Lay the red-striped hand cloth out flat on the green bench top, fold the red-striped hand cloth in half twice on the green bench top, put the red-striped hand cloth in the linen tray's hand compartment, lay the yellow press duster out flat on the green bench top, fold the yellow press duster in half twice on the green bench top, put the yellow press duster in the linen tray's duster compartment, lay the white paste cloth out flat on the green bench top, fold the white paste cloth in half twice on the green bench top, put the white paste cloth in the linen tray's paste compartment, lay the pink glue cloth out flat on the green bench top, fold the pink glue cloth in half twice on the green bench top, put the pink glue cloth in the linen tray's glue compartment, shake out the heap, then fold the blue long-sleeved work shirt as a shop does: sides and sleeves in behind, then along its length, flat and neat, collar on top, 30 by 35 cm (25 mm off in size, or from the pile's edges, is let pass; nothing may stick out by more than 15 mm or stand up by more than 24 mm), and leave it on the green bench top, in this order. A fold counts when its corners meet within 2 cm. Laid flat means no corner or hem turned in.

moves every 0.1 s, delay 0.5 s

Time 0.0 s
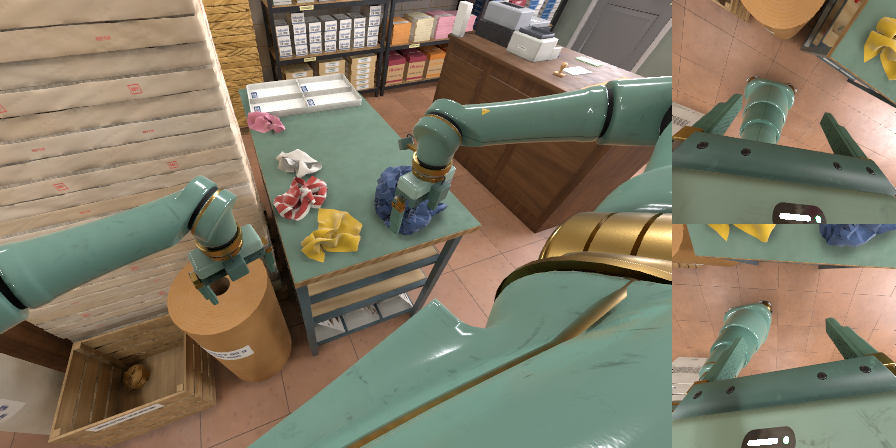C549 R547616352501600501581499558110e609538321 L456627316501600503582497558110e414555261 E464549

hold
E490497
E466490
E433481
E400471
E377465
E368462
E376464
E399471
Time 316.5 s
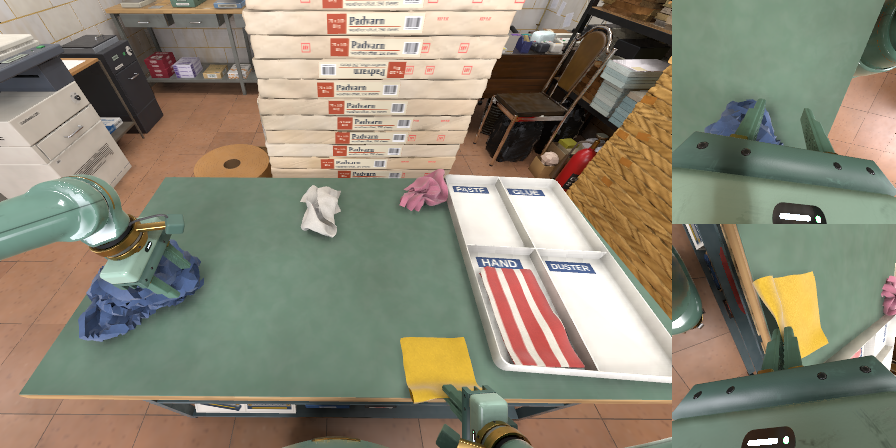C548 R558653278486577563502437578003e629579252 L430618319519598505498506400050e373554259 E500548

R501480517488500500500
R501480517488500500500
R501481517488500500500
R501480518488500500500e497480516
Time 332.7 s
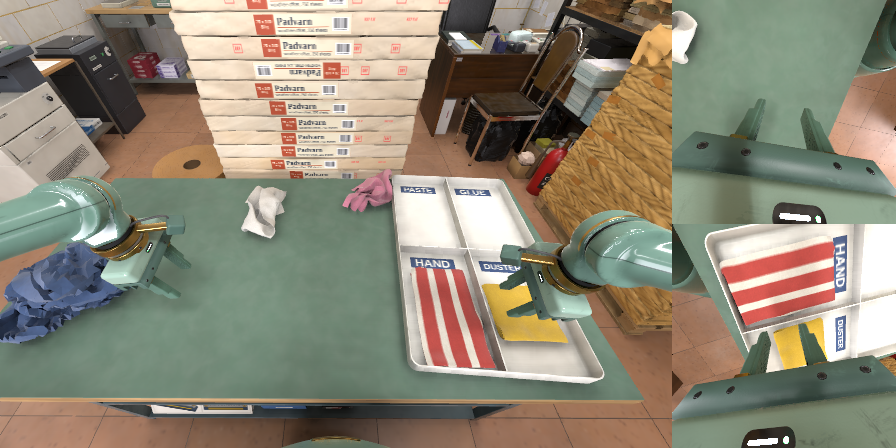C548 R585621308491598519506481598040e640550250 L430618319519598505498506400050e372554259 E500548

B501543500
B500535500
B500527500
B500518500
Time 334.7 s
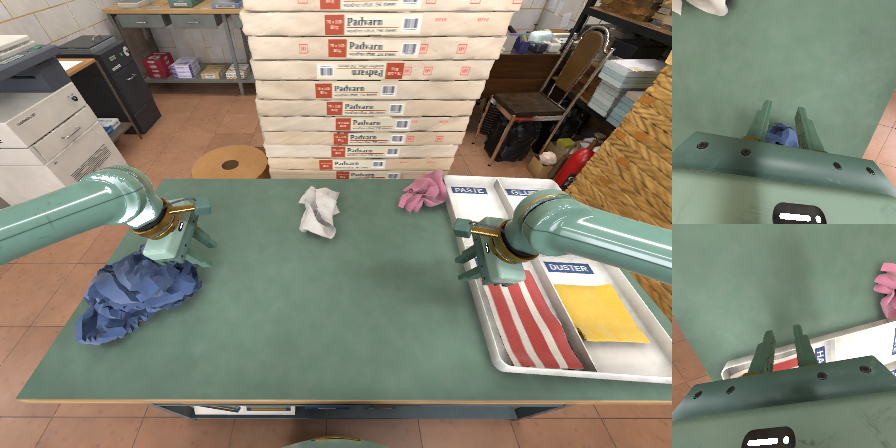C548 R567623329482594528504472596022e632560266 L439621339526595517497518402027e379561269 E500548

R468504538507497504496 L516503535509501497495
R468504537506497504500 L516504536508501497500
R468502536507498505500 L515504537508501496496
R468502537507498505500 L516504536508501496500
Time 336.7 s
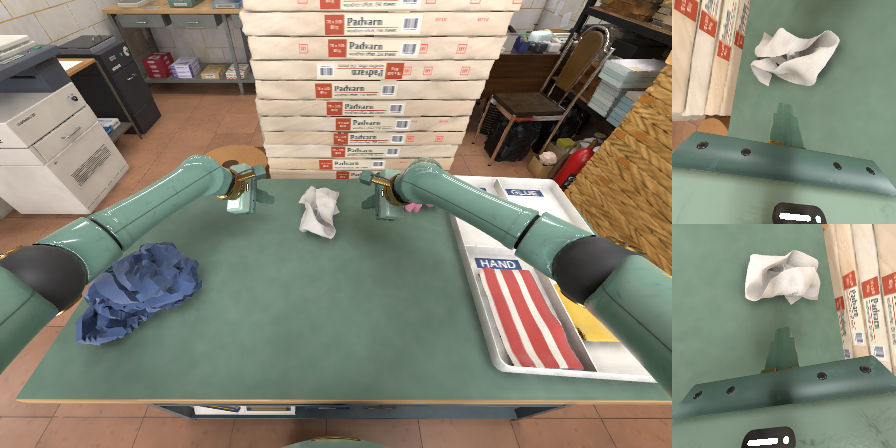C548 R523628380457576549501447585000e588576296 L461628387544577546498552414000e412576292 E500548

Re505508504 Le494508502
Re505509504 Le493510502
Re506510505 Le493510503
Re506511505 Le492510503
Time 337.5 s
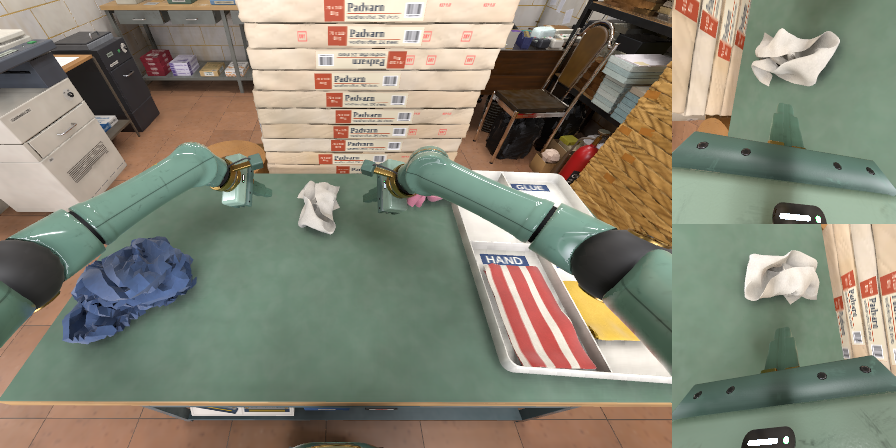C548 R523620378458576549501446584000e592572296 L461619385544577546498552414000e408571291 E500548

Re506512507 L500498500e493512505
Re505512507 Le493512505
Re505512507 Le494512505
Re505512507 Le494512505
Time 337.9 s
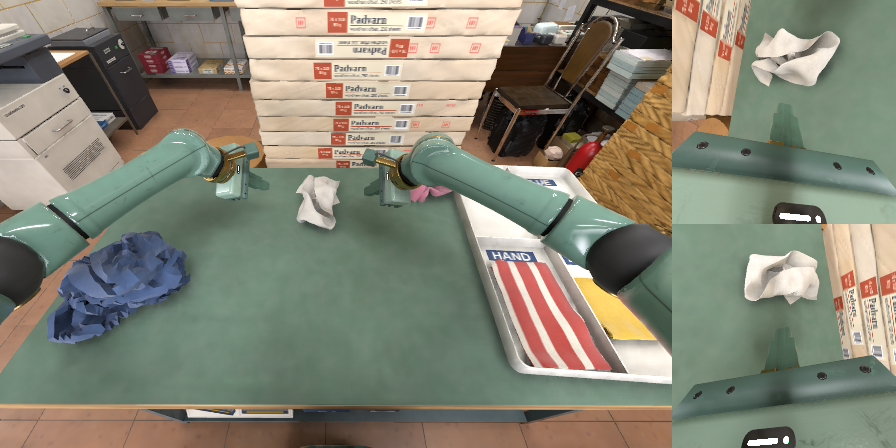C548 R523611375458576549501446584000e595568295 L461611382544577546498552414000e405568290 E500548

Re505512507 Le494512505
Re504512508 Le494512506
Re504512508 Le495513506
Re504511508 Le495513506
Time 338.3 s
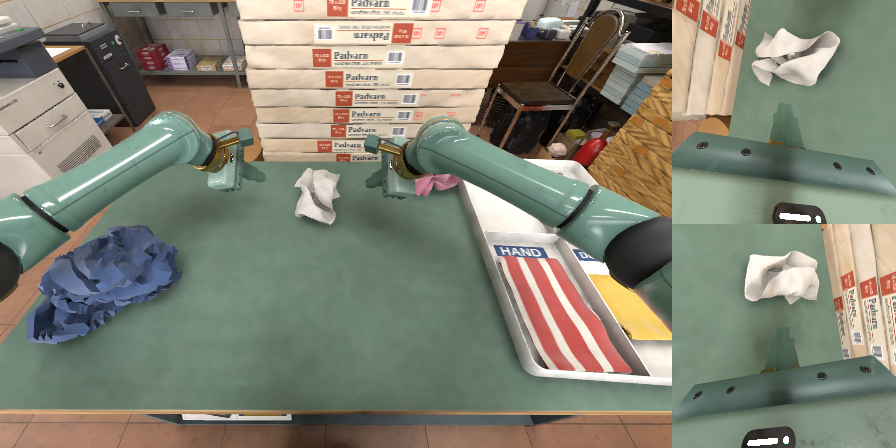C548 R523603372458576549501446584000e598565295 L461602379544577546498552414000e401564288 E500548

Re504511508 Le495512506
Re503511508 Le495512507
Re503511509 Le496512507
Re503511509 Le496512507
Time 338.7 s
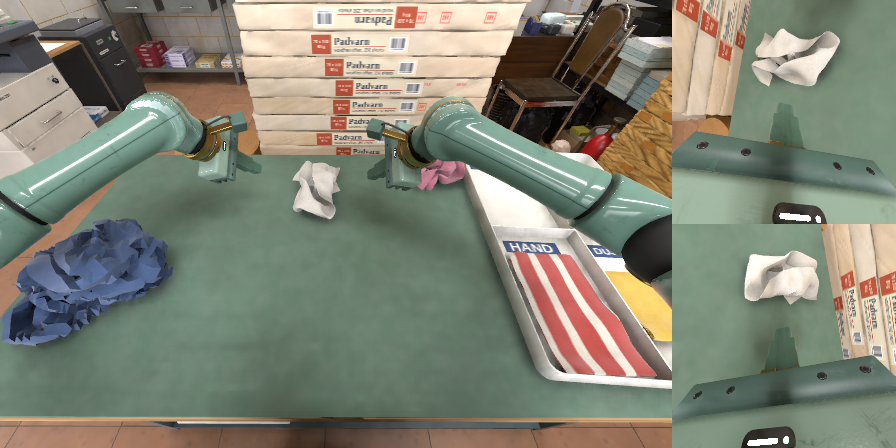C548 R523592368458576549501446584000e600561294 L461592375544577546498552414000e398561287 E500548

Re503511509 L500500499e496512507
Re503511509 Le496512507
Re502511509 Le497512508
Re502509508 L500500500e497510507
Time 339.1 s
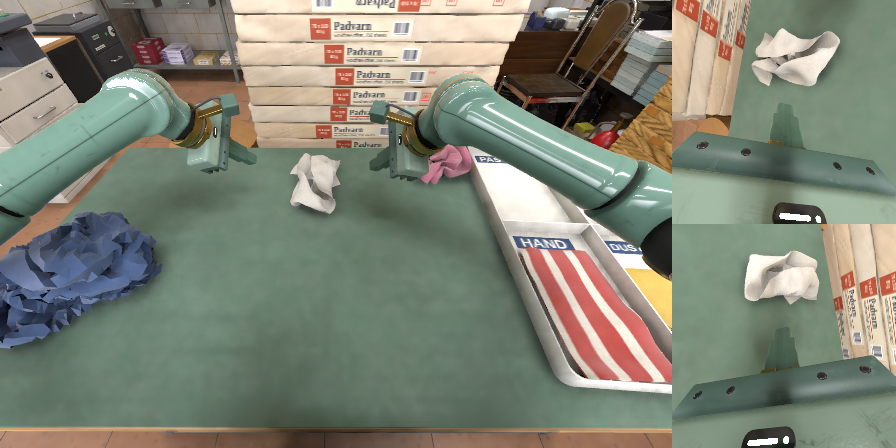C548 R523585364458576549501446584000e602557293 L461584371544577546498552415000e396557286 E500548

R500500499e501507507 Le498508506
Re501506505 Le499507505
R500500500e500505505 Le499506504
R500501500
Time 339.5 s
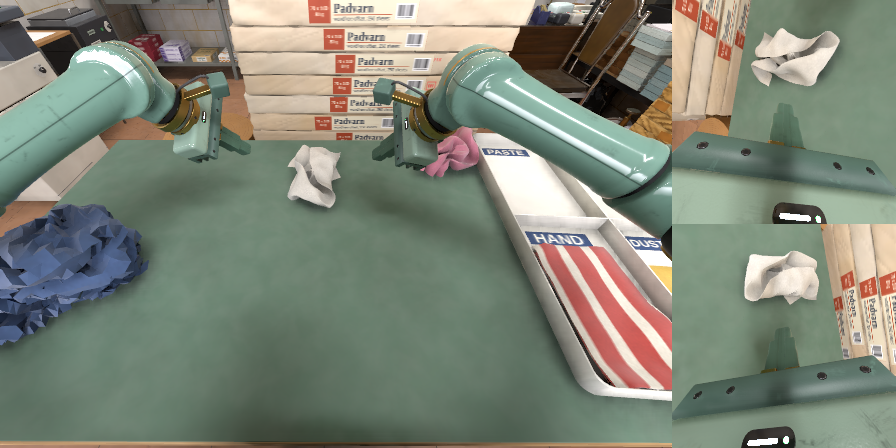C548 R523574359458576549501446584000e603553293 L461574366544577546498552414000e394553284 E500548

Re500503503 L500501500e500503503
R500500499
hold
hold
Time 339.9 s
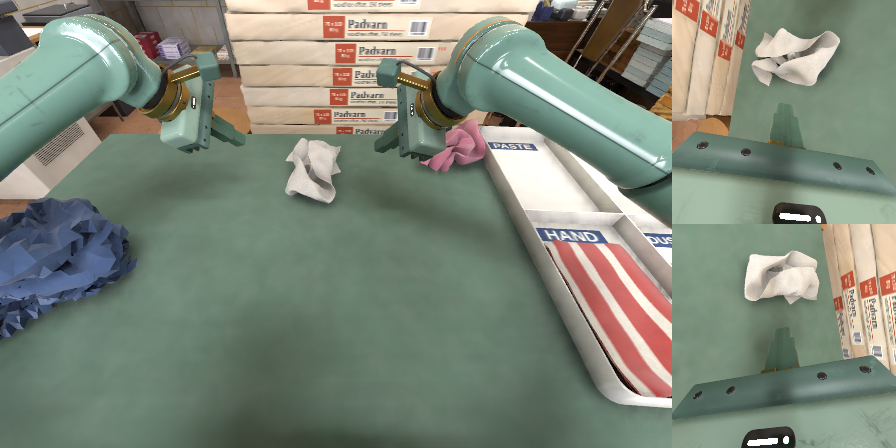C548 R523569356457576549501446584000e604549292 L461568363544577546498552414000e393551283 E500548

R500500499
hold
hold
R499502501 L501502502
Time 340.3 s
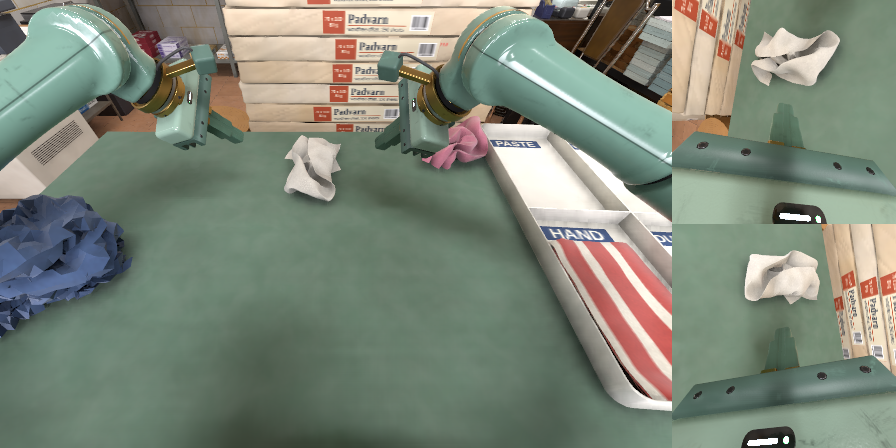C548 R523567355457576549501446584000e604549292 L461566363544578546498552414000e393550283 E500548

R494509510 L504509513
R489518521 L508518526
R486524527 L510523533
R485524526500500500500 L511522534
R485523525 L510521533
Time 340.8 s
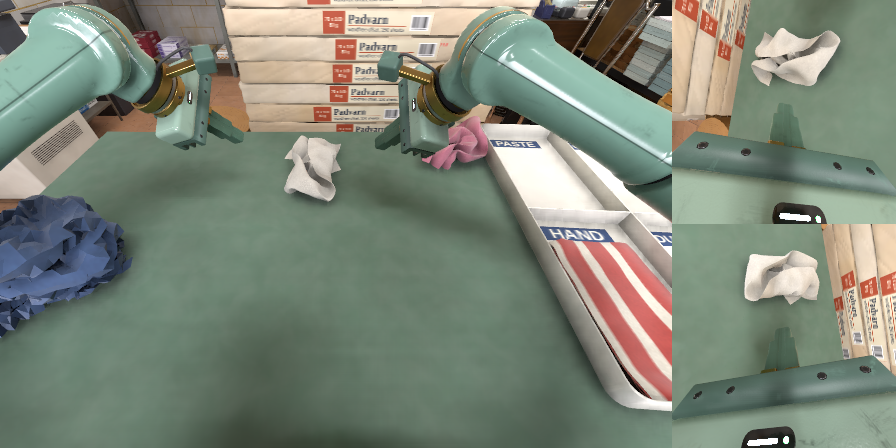C548 R523567355457576549501446584000e604549292 L461567363544577546498552414000e393550283 E500548

R485522525 L510521534
R485523526 L510522534500499501500
R485522524 L510521532
R487517517 L509517523
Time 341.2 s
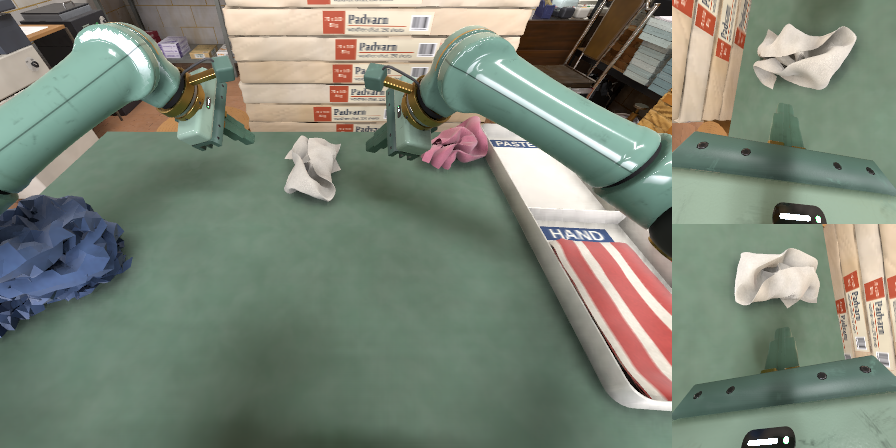C548 R519574363458576549501447585000e598552295 L464573372544578545497551414000e400553288 E500548

R489512509 L509514512
R491509506 L509511507
R491509505 L508511507
R492510506 L508512507
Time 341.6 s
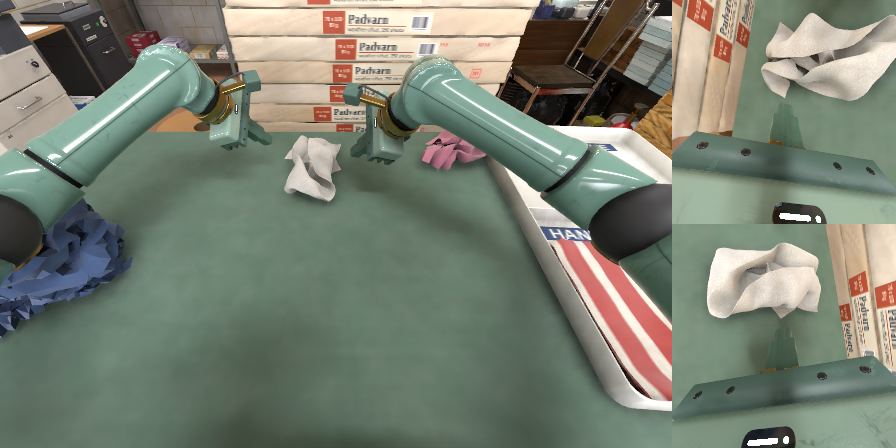C548 R512585375457577548501447585000e583557299 L469584388544578544497550414000e418555297 E500548

R492509505 L508511505
R494505502 L505506503
hold
hold
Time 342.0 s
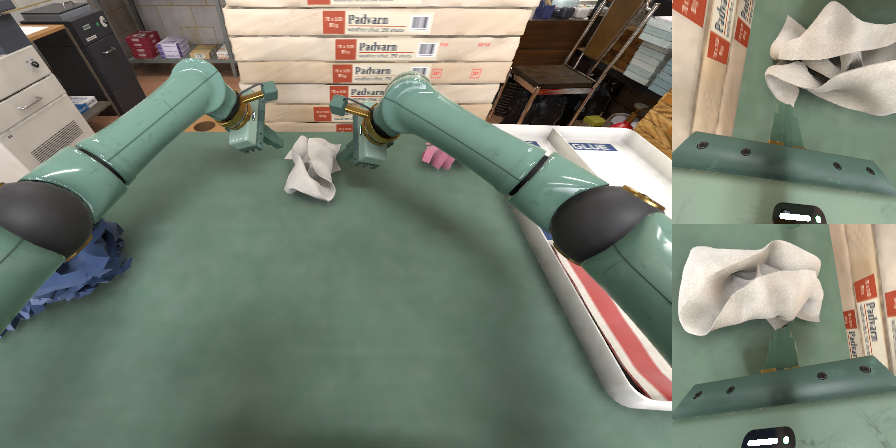C548 R508591380457576549501447585000e578558300 L473589394543578545497551414000e424556299 E500548

hold
L500499499
hold
hold
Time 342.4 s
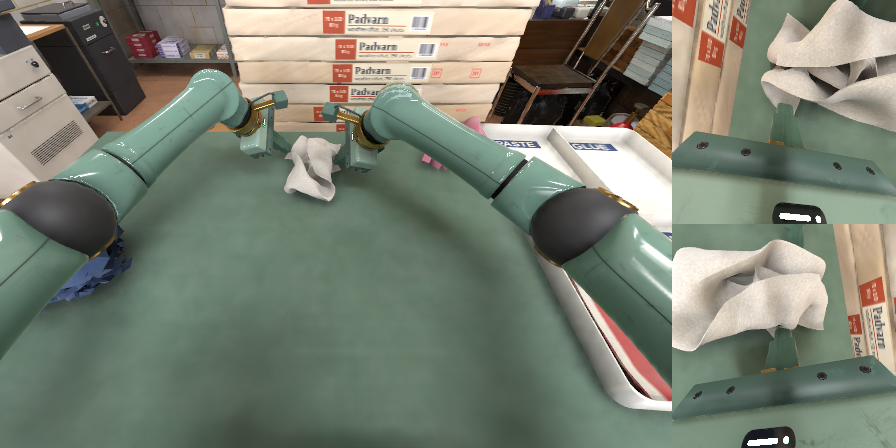C548 R505594382457576549501447585000e574560300 L476594396543578545497551414000e430557300 E500548

hold
R500499499
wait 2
R498500500 L502501500
R496501501 L505503501
R495503501 L507504502
R495504501 L506503501
R497504500 L503503500
R499504499 L501504500
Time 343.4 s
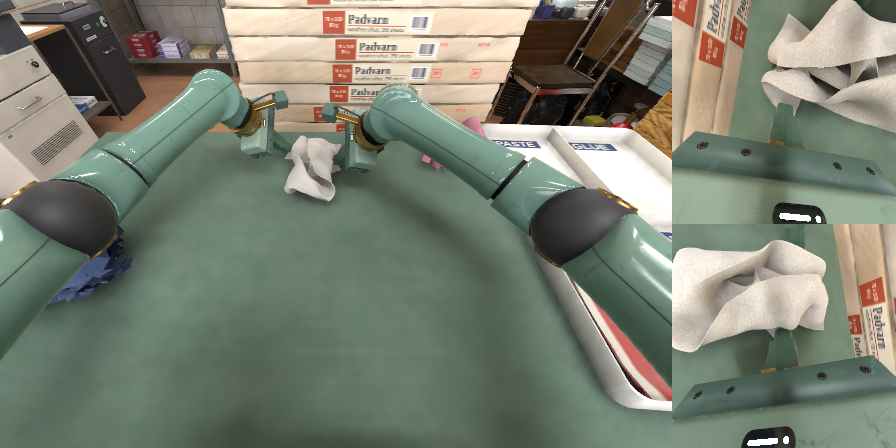C548 R505594381458576549501446584000e573560300 L476594396543578545498551414000e430557300 E500548

R500504499 L501504500
R501504499 L500503499
R504502498 L496502497
R507502497 L493503495
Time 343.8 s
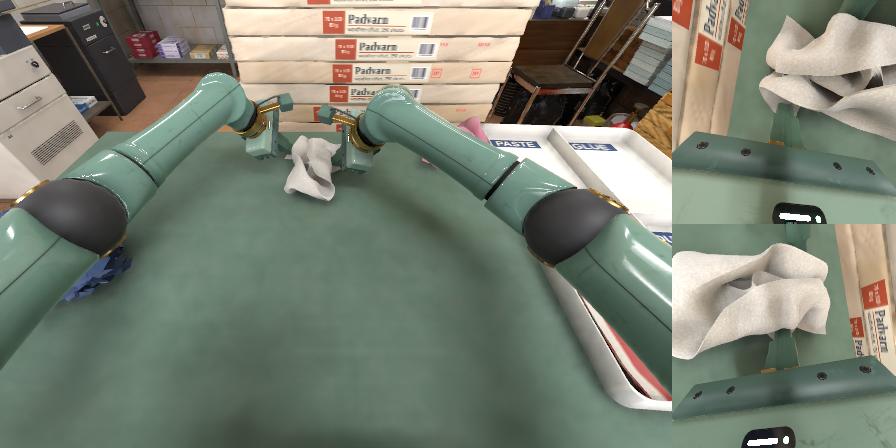C548 R503596382457576549501447584000e571560300 L478596397543578545498551414000e433557300 E500548

R509502497 L490502495
R509502498 L489502496
R509501498 L489502496
R510501498 L489502496
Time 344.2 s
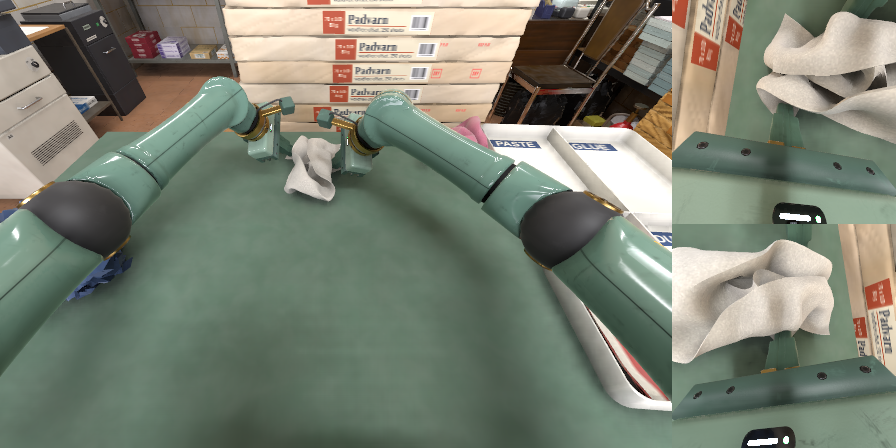C548 R503597382457576549501446584000e572561300 L478597397543578545498551414000e432558300 E500548

R509501498 L489502495
R509501497 L490503495
R509501497 L490503495
R510501497 L490503495
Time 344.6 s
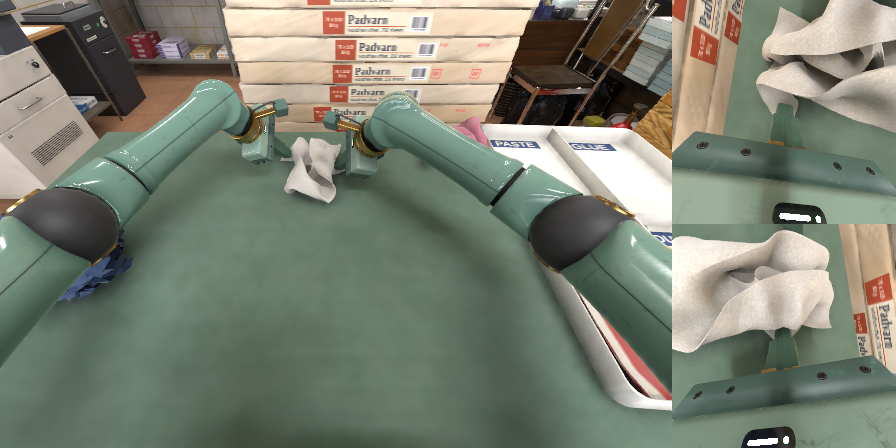C548 R506597381457576549501446584000e575562299 L475597396543578546498551414000e429559299 E500548

R509502497 L489503495
R509502497 L489503496
L493503497
hold
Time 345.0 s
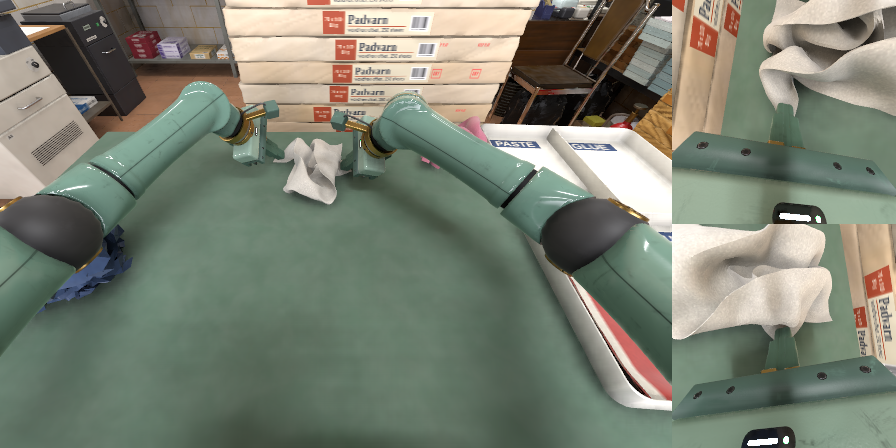C548 R509597380457576549501446584000e578562299 L471597394543578546498552414000e424560298 E500548

hold
hold
hold
R502502500 L498503499
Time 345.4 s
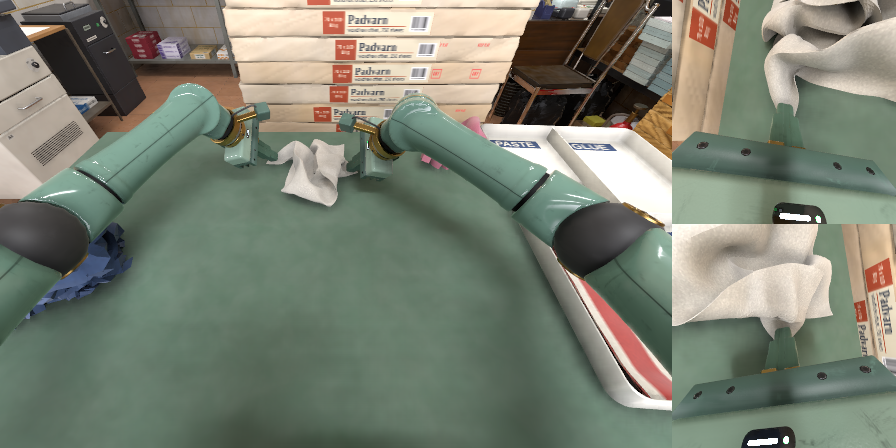C548 R513597379457576549501446584000e582563298 L467597392544578546498552414000e420561296 E500548

R504502500 L495502498
R507502499 L492502496
R509502498 L491502495
R510502498 L490502495
R510502498 L490502495
R509501498 L491502495
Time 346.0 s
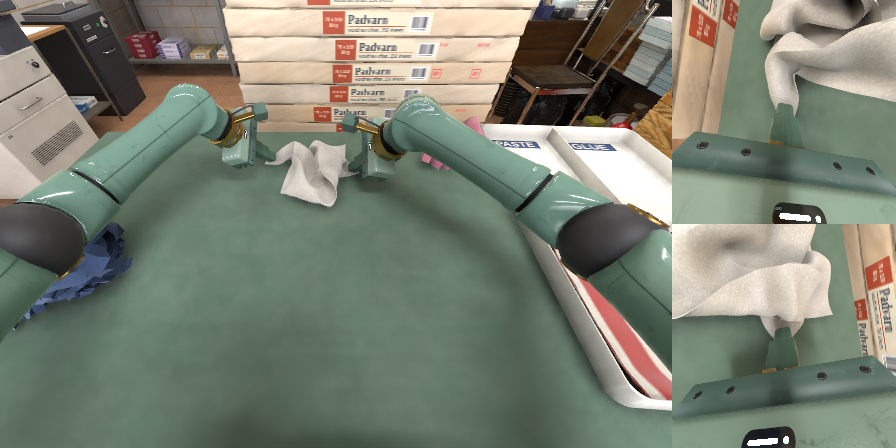C548 R514597379457576549501446584000e583563298 L466597392543578546498552414000e419562296 E500548

R509501497 L491502495
R509502497 L491502495
R509502497 L491502495e489500496
R509502498 L491503495
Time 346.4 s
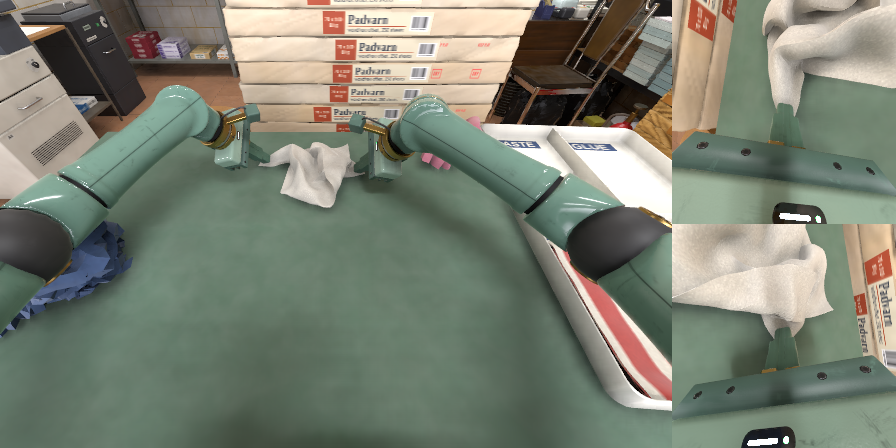C548 R517597378457576549501446584000e585563297 L463597390543578546498552414000e416562294 E500548

R506502499 L494503496
hold
hold
hold
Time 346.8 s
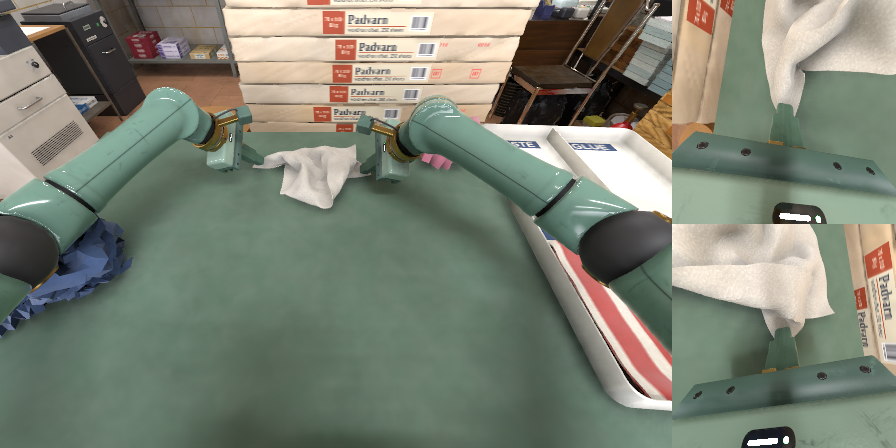C548 R521597377457576549501446584000e589564295 L459597388543578546498552414000e411562292 E500548

hold
hold
hold
R504502496 L497503497
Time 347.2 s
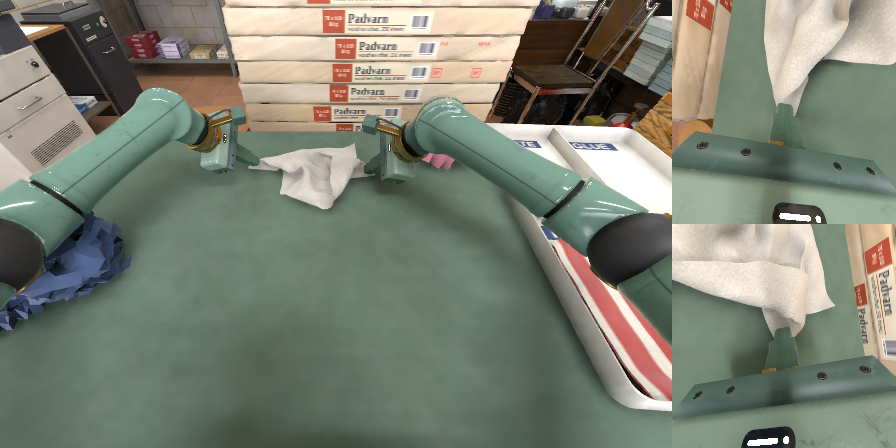C548 R522597377457576549501446584000e591564295 L458596387543578546498552414000e409562291 E500548

R508502493 L494503495
R510502492 L493503493
R509502493 L493503493
R509501493 L494503493
R509501493 L493503494
R509501493 L493502494
R508501493 L493502493
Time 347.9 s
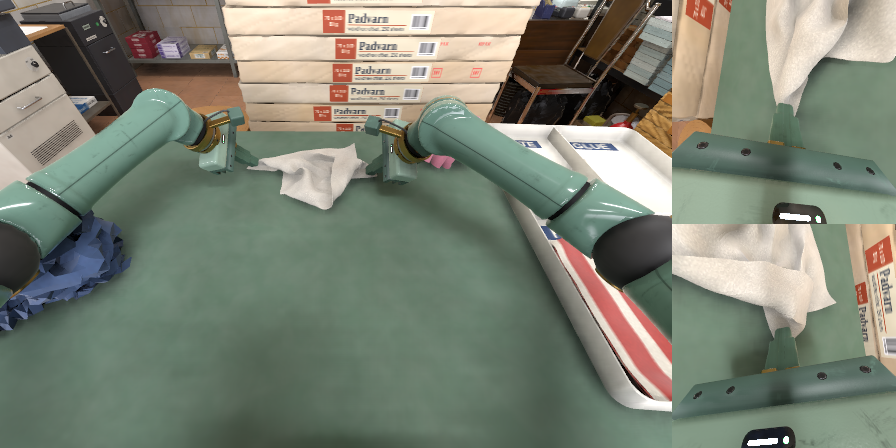C548 R524597375457576549501446584000e594564293 L456596386543578546498552414000e407563290 E500548

R508502493 L492502493
R508502493 L493502494
R506502495 L495502496
hold
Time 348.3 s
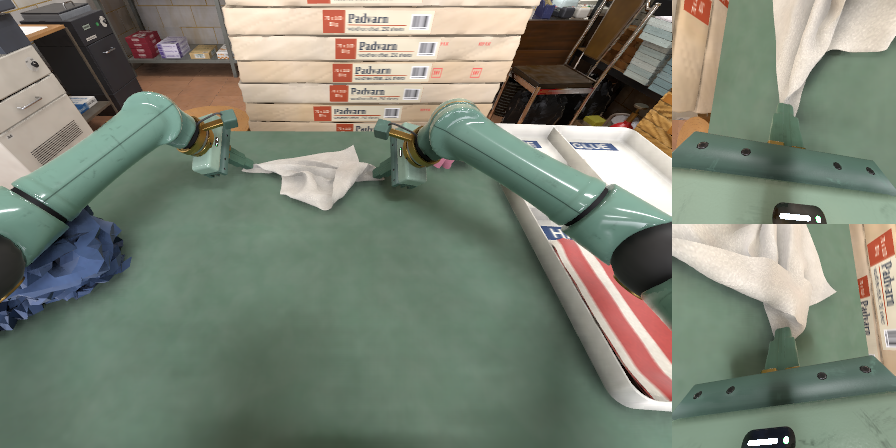C548 R527597372457576549501446584000e597564292 L454596383543578546498552414000e405563288 E500548

hold
hold
hold
hold
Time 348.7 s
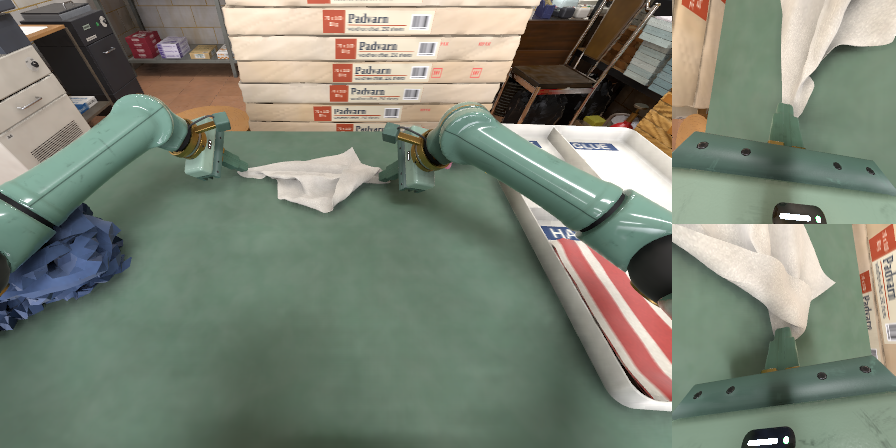C548 R530597369457576549501446584000e601565290 L452596381543578546498552414000e402563286 E500548

R502502495 L499502498
R504502491 L498502496
R504502488 L498502495
R504502488e509497495 L499502495
R504502489 L499502495
R504501489 L499502495
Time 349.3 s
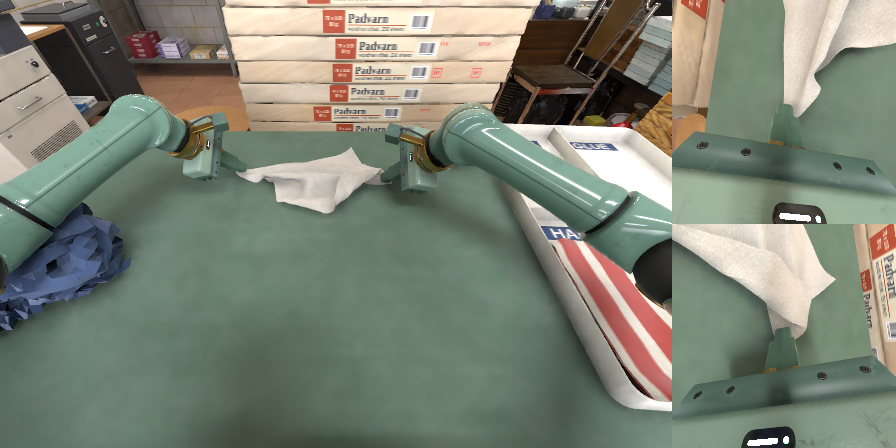C548 R531597369457576549501446584000e602565289 L451596381544578545498551414000e401563286 E500548

R503500489 L499502495
R503500488 L499502495
R503500488 L500502495
R504500489 L500502495
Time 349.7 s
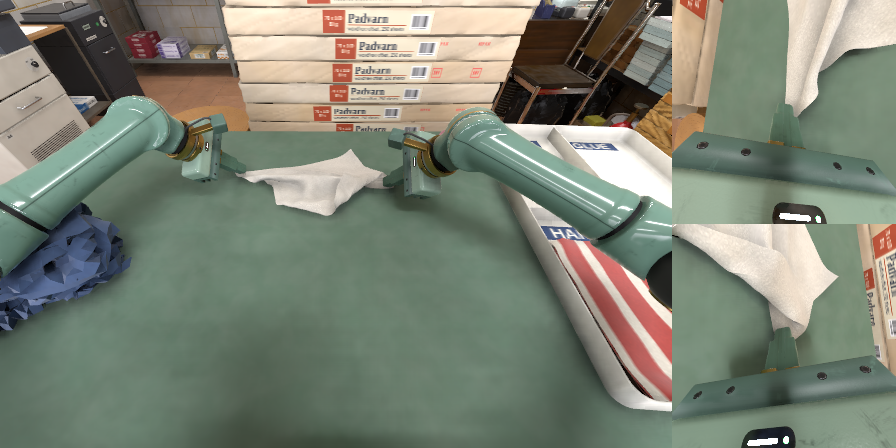C548 R532597365457576549501446584000e605565287 L451596379544578546498551414000e400564285 E500548

R504500489 L499502495
R503500489 L499503495
R502500493
hold
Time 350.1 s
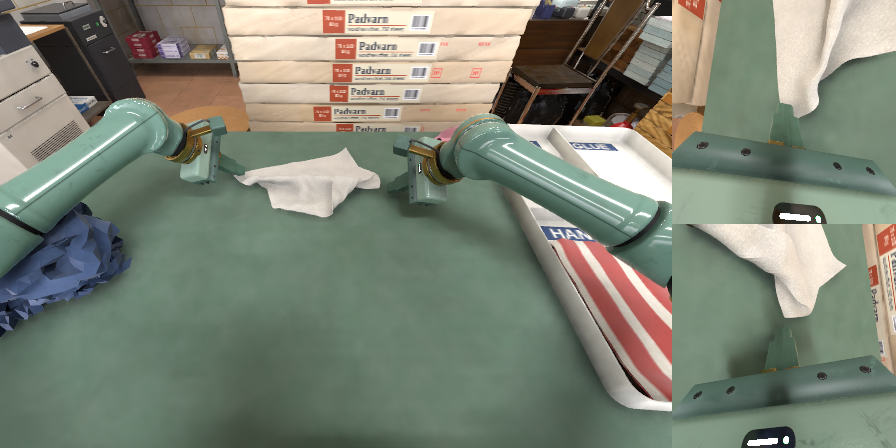C548 R533597360457576549501446584000e609565285 L451596378543578546498552414000e399564284 E500548

R500500500
hold
hold
hold
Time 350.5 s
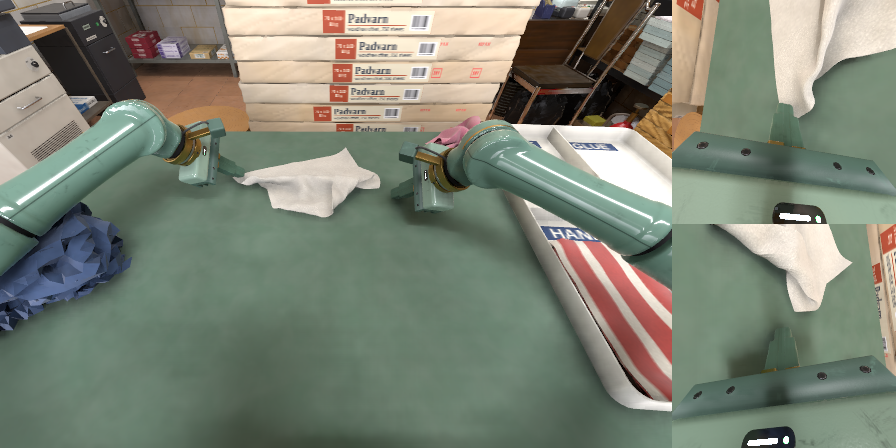C548 R535597356457576549501446584000e612565282 L451597376543578546498552414000e397564283 E500548

hold
R500501501
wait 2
R497491505497504502500 L500495498
R495480509495509505500 L500487496
R493474510495511506500 L500481496
R494475510495511506500 L501480495
R491480513494511507500 L505484493497500500500
R487486517493512507500 L509489489495500500500
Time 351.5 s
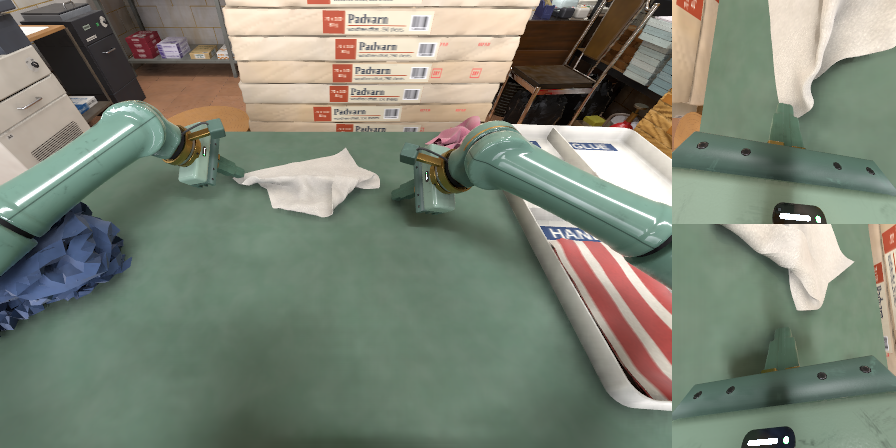C548 R535597355457576549501446584000e612565282 L451597376543578546498552414000e397564283 E500548

R485489517493512507500 L511491487494500500500
R485489515494513507500 L512491486493500500500
R485489515494513507500 L512491486493500500500
R484490515494513507500 L512492486493501500500
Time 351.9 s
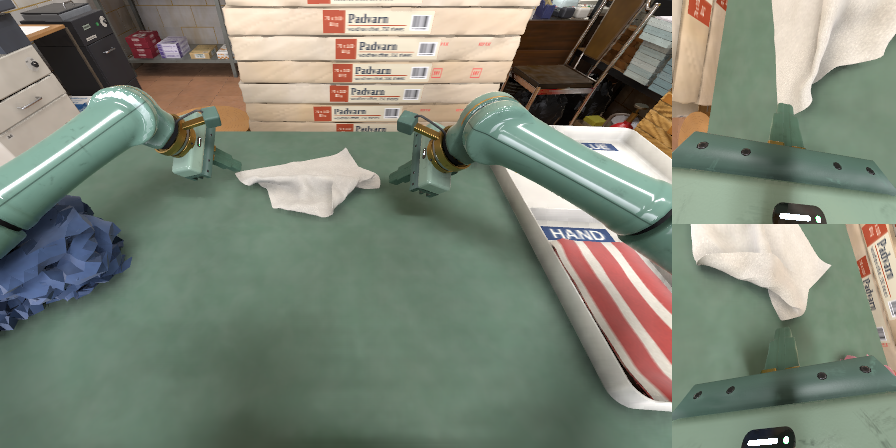C548 R532587360458577549520455587000e607560288 L452589374543578545498551414000e396560283 E500548

R483489516494513507500 L512492486493501500500
R482490517494512507500 L513492486493500500500
R483489517494512507500 L513491485493500500500
R485490516494513507500 L513493485494500500500
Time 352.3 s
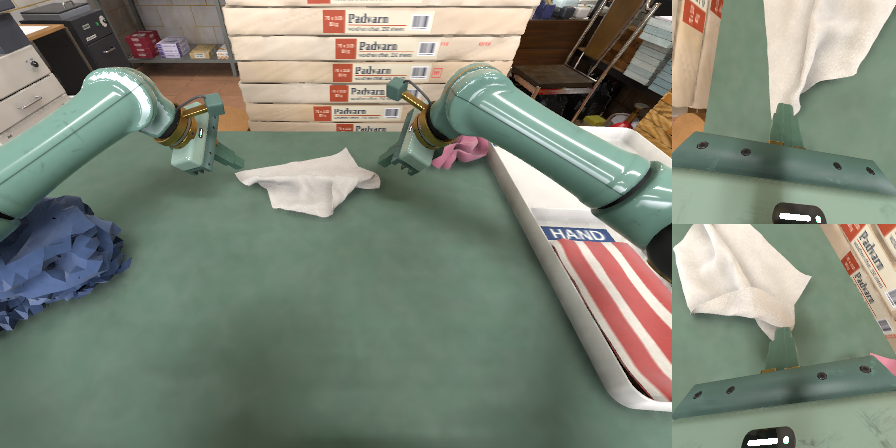C548 R527583367459577549538466586000e600557292 L456586369543582539498544410000e397558284 E500548

R486498518494512507500 L516499485
R485508520494511507500 L519507484498500500500
R484514520495511506500 L521511484
R485514518496510505500 L521511486
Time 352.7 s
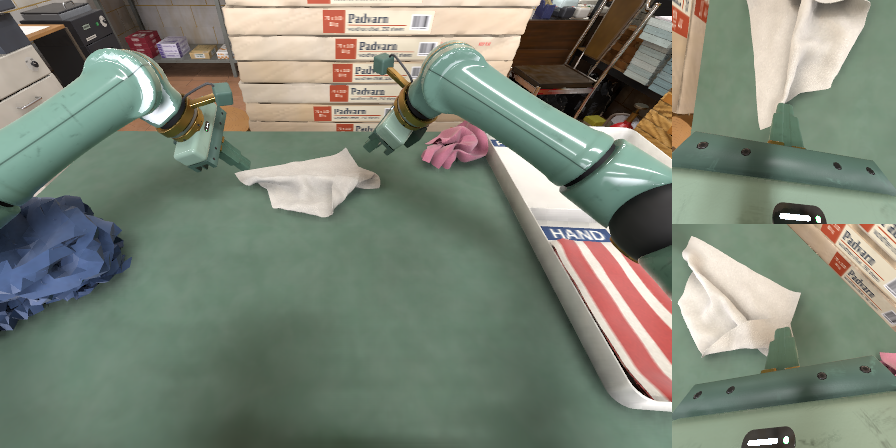C548 R519579374460578548556479580000e590554297 L461583364543585530498535406000e398554286 E500548

R490509510498506503500 L514507491
R497503503 L505502496
hold
hold
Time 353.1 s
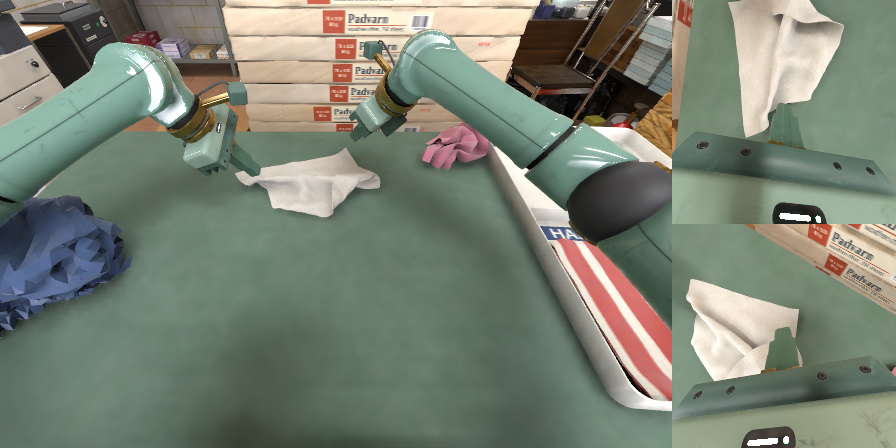C548 R513578382460579547571493570000e578551301 L468583357543587525498529404000e399554287 E500548

hold
hold
L500499499
R500498499
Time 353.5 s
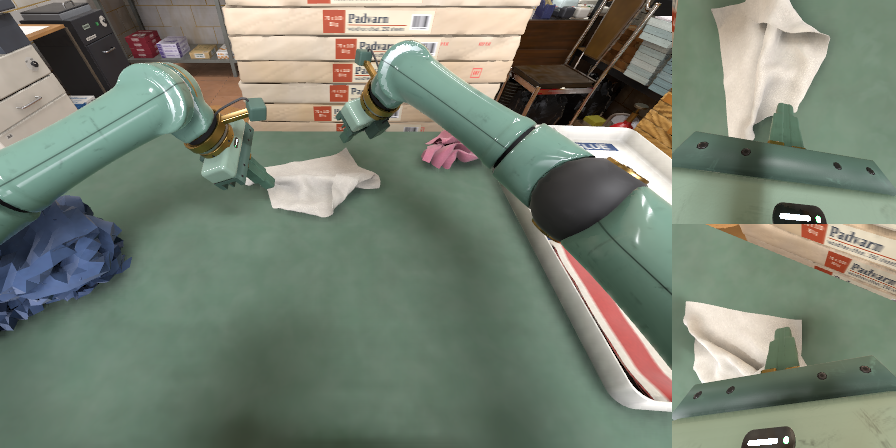C548 R508582387461579548577500563000e570551302 L473586353543587525498529404000e400555287 E500548

L499499499
hold
L500499499
hold
R498503501 L502502500
R494510502 L506507501
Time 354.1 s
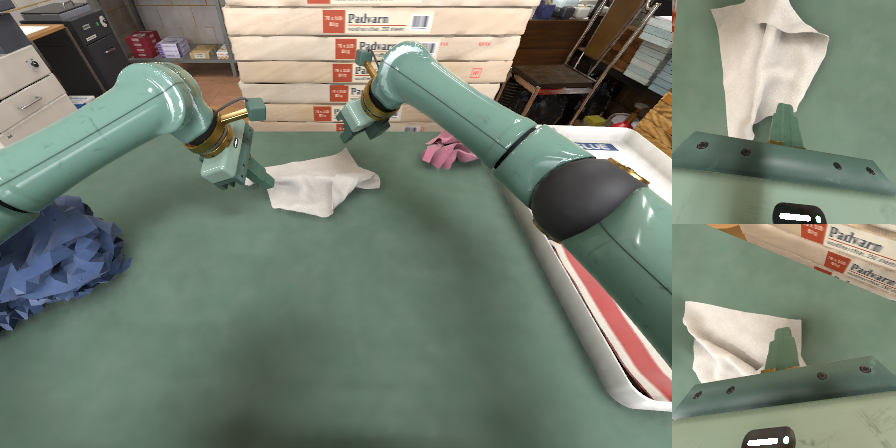C548 R509582387461579548577499563000e570551302 L473586353543587525498529404000e400555287 E500548

R492516503 L508511502
R491517504 L508512503
R491517504 L508512502
R491517503 L509512502
R494515503 L507511502
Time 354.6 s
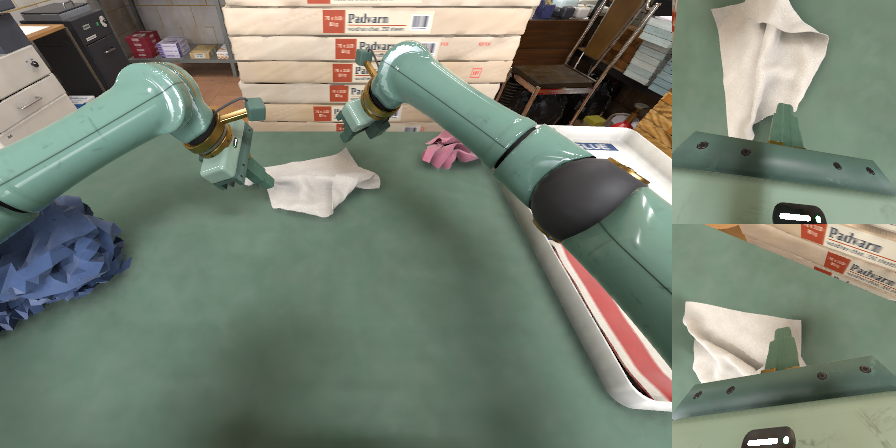C548 R508583388461579548577499563000e570551302 L473586353543587525498529404000e400555287 E500548

R497510501 L504508500
R499506500 L500506499
R500505499 L500505499
R500505499 L500505500
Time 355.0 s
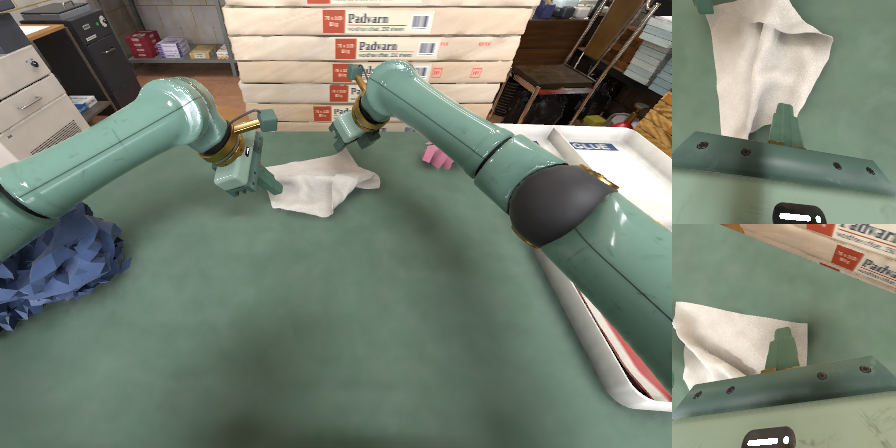C548 R504590389461579548577500564000e564553302 L477591355543587525498528404000e403558288 E500548

R501505499 L500505499
R501504499 L500503499
L500502499
hold
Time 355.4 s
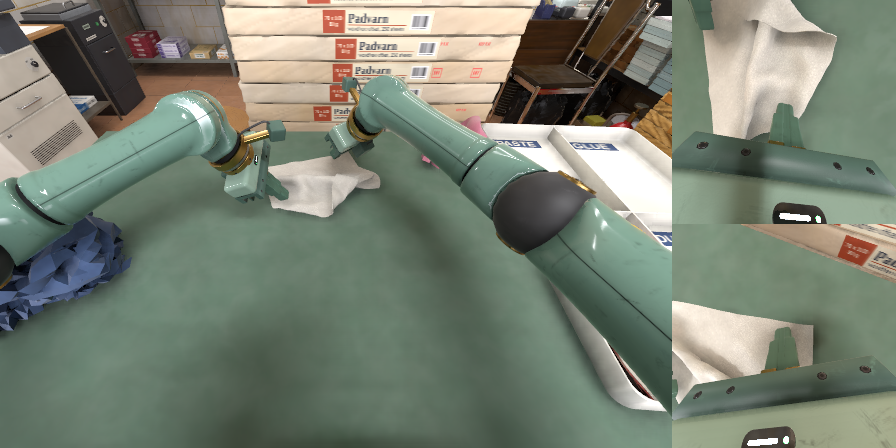C548 R503595390461579548577499563000e560555301 L479596355543587525498529404000e404561289 E500548

hold
L498502495
L496502491
L494502489
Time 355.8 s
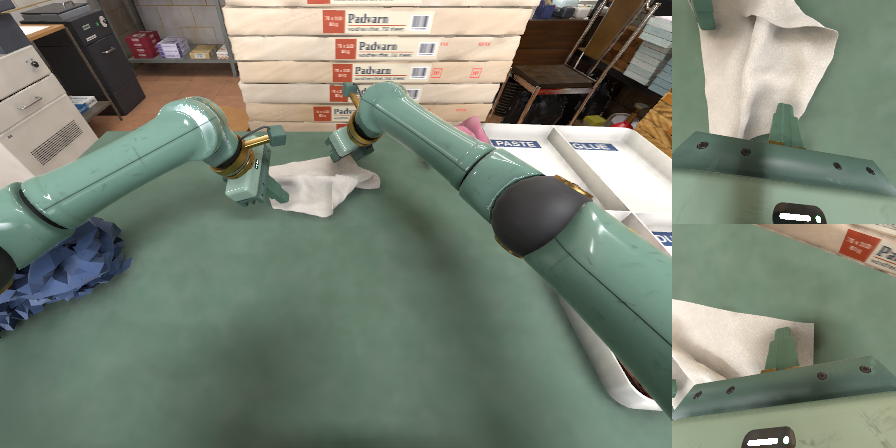C548 R503597390461578548577499563000e561556301 L479597355543587525498529404000e404562288 E500548

L494502489
L495502489
L495502489
L495502489
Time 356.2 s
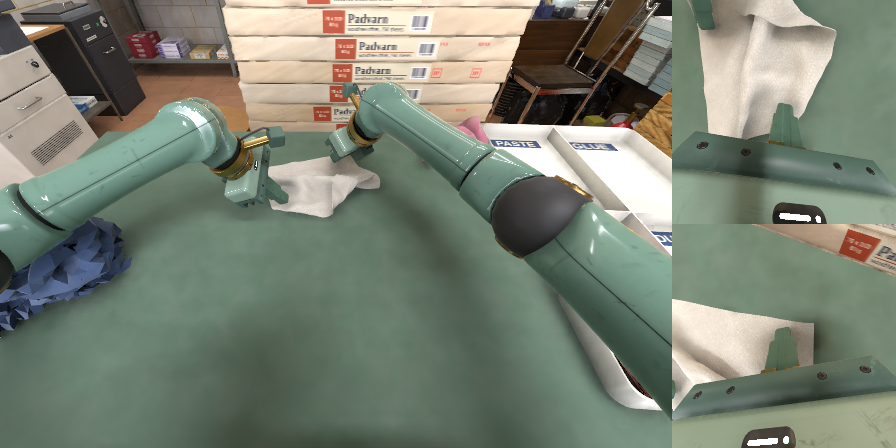C548 R503597390461578548577499563000e561556301 L478597354543587525498529404000e404562288 E500548

L495502489
L494502489
L495503489
L495503489
